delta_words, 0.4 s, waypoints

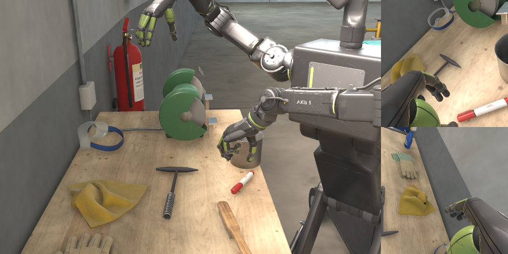R -96 233 1275, 0 100 0, -70 0 -71, 96, tips 15 -12 123, 21 106 124, 4 106 125, -13 107 122, -28 104 102. L 131 526 1048, 7 99 11, 91 -1 -41, 44, tips 15 -18 124, 24 -76 125, 6 -77 125, -10 -40 66, -22 -39 60. Camera 648, -1 38 92, 100 2 0

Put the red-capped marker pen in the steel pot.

R right 0 tipaway 0 L left 5 down 82 away 8 tipaway 1 cw 8 open 1t500500500i500500500m500500500r500500500l500500500
